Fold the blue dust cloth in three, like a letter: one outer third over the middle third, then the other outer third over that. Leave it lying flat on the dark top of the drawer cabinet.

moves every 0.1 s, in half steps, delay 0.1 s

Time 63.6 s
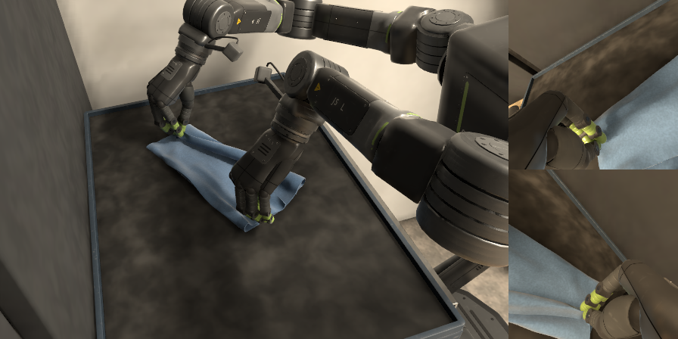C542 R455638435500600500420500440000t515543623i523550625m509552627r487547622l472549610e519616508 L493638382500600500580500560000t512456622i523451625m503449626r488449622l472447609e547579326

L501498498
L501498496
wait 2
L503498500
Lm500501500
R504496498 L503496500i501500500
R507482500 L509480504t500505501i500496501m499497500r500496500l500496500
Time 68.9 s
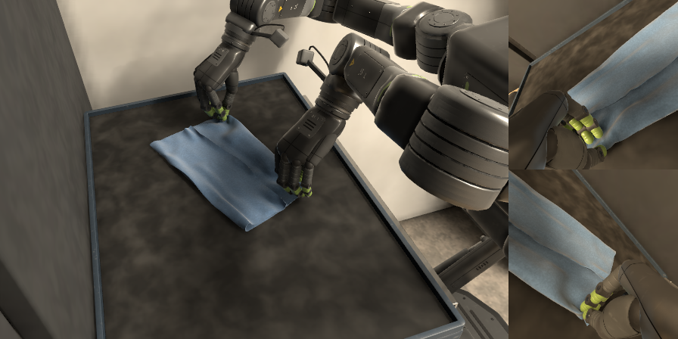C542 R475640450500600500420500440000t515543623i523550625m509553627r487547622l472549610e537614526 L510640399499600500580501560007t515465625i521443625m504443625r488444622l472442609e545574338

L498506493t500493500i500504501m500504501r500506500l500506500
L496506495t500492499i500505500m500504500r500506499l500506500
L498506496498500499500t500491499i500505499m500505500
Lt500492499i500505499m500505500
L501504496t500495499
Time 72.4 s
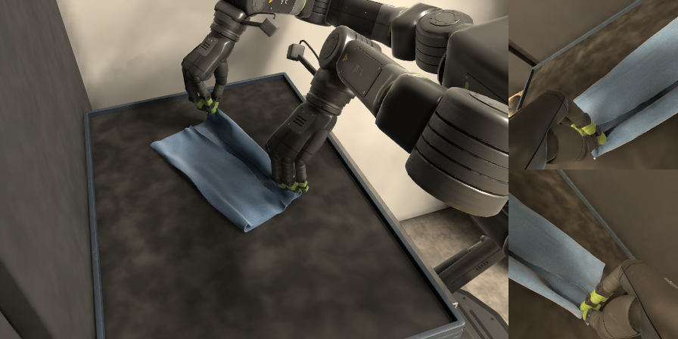C542 R470632446499600500420500439000t515543623i523550625m509553627r487547622l472549610e531613521 L506636396500600500580500560000t514450623i522452625m503450626r488452621l473451610e546573335

R450488457e455494453 L473486477
R451502458 L473498477
R458516463 L477506480
R466528472 L484514485
R477538480 L488520489
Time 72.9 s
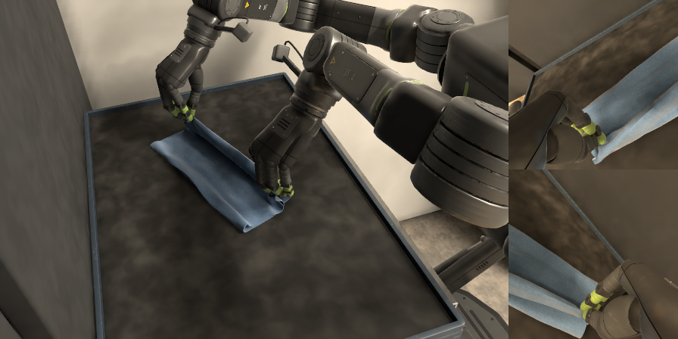C542 R458632437501600500420501440000t515543623i523550625m509553627r487547622l472549610e520614509 L499635391500600500580500560000t514450623i522452625m503450626r488452621l473451610e547575332

R488532489 L493518492
R498518493
Lt506470483
hold
hold
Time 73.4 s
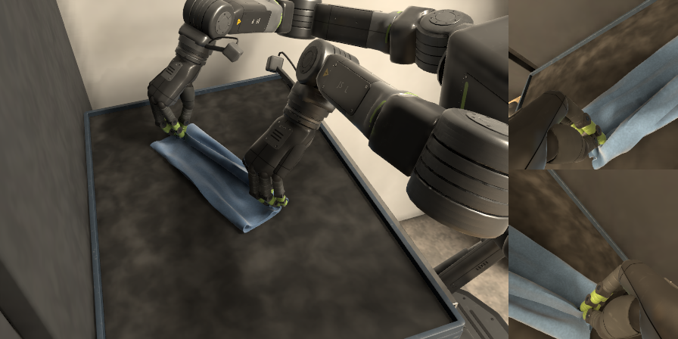C542 R455638435501600500420501440000t515543623i523550625m509553627r487547622l472549610e519615508 L498638390500600500580500560000t513450623i522452625m503449626r488452621l473451610e546576331

hold
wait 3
R500496500499500504500t505532483i496479489 L502498497499500504500
R497496498496498509500t503524488i497485493m496490494r500504500l499503500 L499498494497500508500t505479489i497513494m501507496r500497501l499496500
R497494498492498514500t501504497i499499498m496501497r500511501l498511501 L498496493490500513500t503501498i499499499m500493500r499488501l498487501
R496494495487500518500t501487501i499514500m497512499r500515500l499517500 L496494492487500518500t503515501i499483501m501488500r500484501l499482500
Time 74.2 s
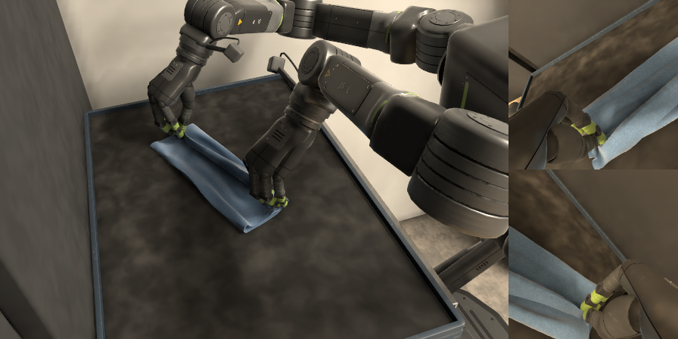C542 R455638435498600499420498440000t514543623i522550626m508553627r487548622l472550609e520616509 L498638389498600499580502560000t513450623i523452625m503449626r488452621l473451610e546576331

R495492496483500522500t502483501i500517500m499512499r500517501l501517500 L494492491483500522500t502523502i498482501m501488500r500481501l500486500e503480525
R495492496482500524500t502481502i499517499m499514499r500510499l501510499 L493492490482500524500t503526503m500487500r501489500l501494499
R495492496483500522500t500490501i500508500m500507500r500507499l501505499 L490492487483500522500t500515502i499492500m500493500r500495499l501495499
R494492495485500519500t500498500i500502500m500503500 L485492484487498518500
R486494489 L480496477492498511500t499500500
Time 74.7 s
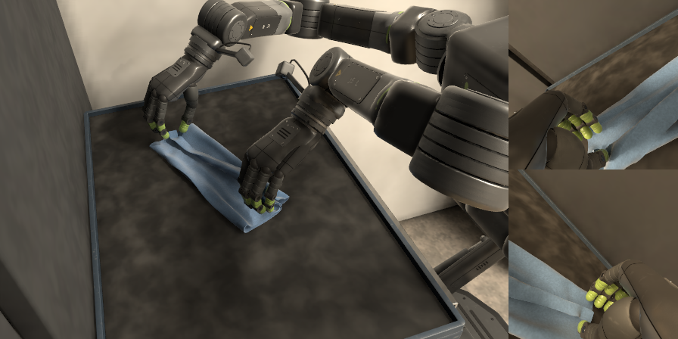C542 R453637434481597486422477441028t515525624i521569625m504568625r487566621l472568609e525618515 L495637387481597486578523558025t516474624i522435626m504433625r488432622l472434609e547572336

R479496481496500505500i500499500m500499500 L475498476
R475498476 L475500476
R477500477 L476498479
R480500483 L482500481
R485500486 L486500485
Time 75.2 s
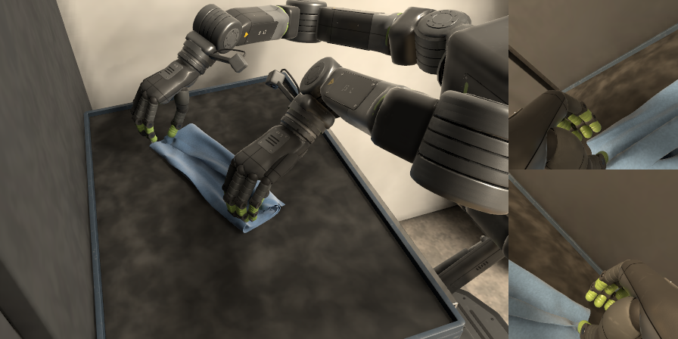C542 R447637429477596483424471442027t515526624i521568625m504567625r487568621l472569609e522620511 L488636381477596482576529558026t515474624i521433625m504432625r487432621l472430609e547573334

R490498490 L490500490
R493494492 L493494492
R496482495 L496484495
R501472496 L500472497e508484499
R502474497 L504476498
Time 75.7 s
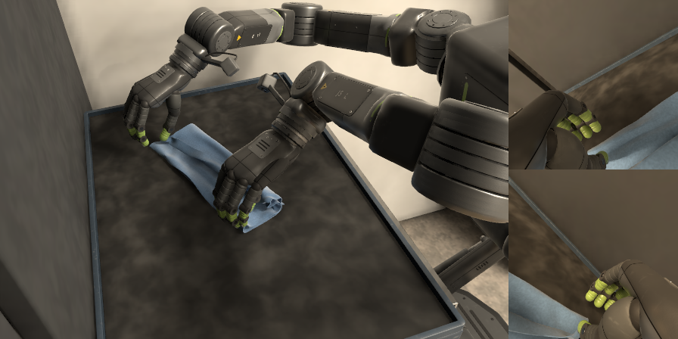C542 R444635427477596482424471442027t515526624i521568625m504567625r487568621l472569609e520619509 L485635379477596482576529558026t515474624i521433625m504432625r487432621l472430609e547573333

hold
R503496500 L503498500
hold
hold
R520496493501498498500t500505500i500495500m500494500r500495500l500494500 L514494495506502499500
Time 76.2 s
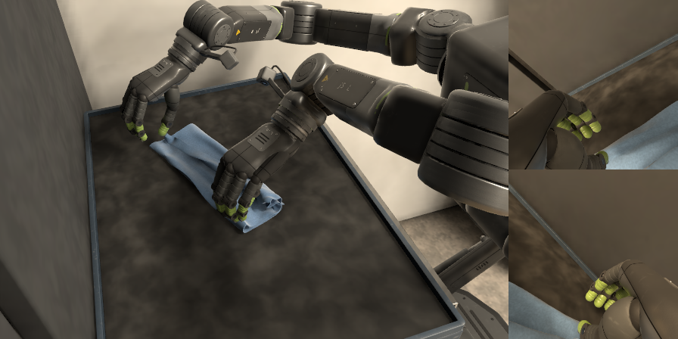C542 R444633427477596483424471442027t515526624i521568625m504567625r487568621l472569609e520619508 L485633379477596482576529558026t515474624i521433625m504432625r487432621l472430609e548572333

R541494486502496497500t500510500i500489500m500489500r500490500l500490500 L526488489511502498500
R563492477504492498500t500504499i500498499m500499499r500494500l500495500 L539484482518502496500
R576494472505492496500t501515495i500492497m500497498r500494500l501496500 L546484479522504494500
R589498469505490494500t500501500i500497500m500497500r500498500l501497500 L554486475524504491500
R595500467506488492500i500499501m500497501r500496500 L559488475527504491500
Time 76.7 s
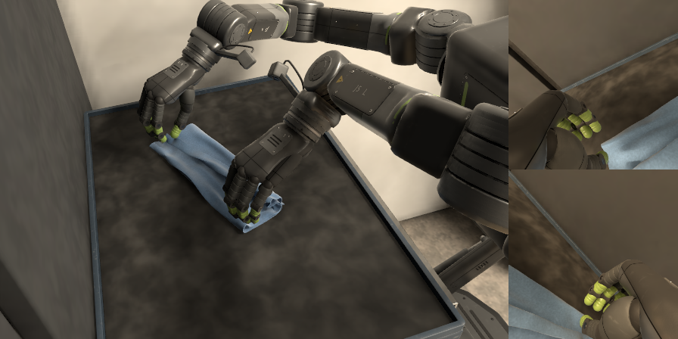C542 R454633424479596484426473438012t515534623i521561624m504562624r487560621l472562609e521618510 L491631377479597493578521559026t515474624i521433625m504432625r487432621l472430609e551571324

R594502469507488490500t499496503i500500502m500497501r500498500l500498500 L558490476527504491500e540504427
R589504469506490492500t500501501i500498500m500498500 L554492478524504491500
R572506474505492494500t501507498i500495499m500497499 L545496481520502493500
R555508481504494495500t502521492i499488496m500493498 L534500485514502495500
R531504489502496497500t500503500i500499500m500499500 L519500492508502496500
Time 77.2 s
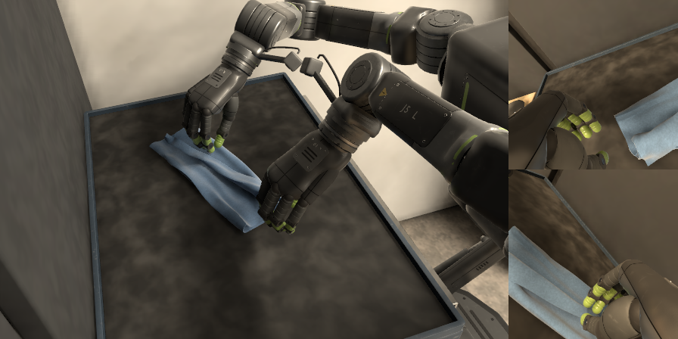C542 R476634417486598487430481431002t516539623i521555625m504556625r487557621l473559609e521618511 L505629372486598515580502559026t515474624i521433625m504432625r487432621l472430609e561573306

Rt500507498i500497499m500499499
Rt500493503i500502501m500503501 L503498500
Rt500494502
R503498500
Rt500495501
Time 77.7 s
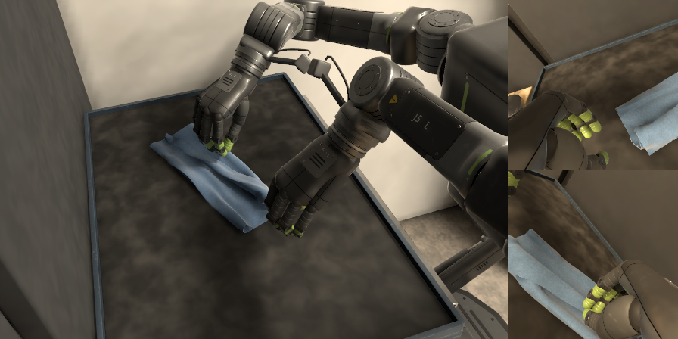C542 R479635416487598487431482430002t515539624i521556625m504556625r487557621l473559609e521618511 L506630372488598517581500559026t515474624i521433625m504432625r487432621l472430609e562573305

hold
hold
hold
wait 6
R495502506
R480508520
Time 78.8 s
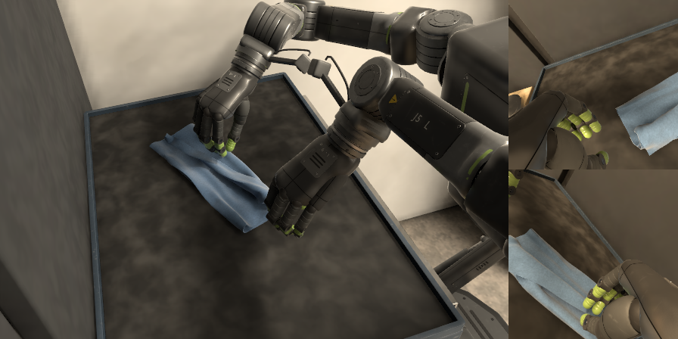C542 R479635416487598487431482430006t515535625i521556625m504556625r487557621l473559609e521618511 L506630372488598517581500559026t515474624i521433625m504432625r487432621l472430609e562573305

R476516525501498498500
R485522516
R498522503
R502518497
R502510497
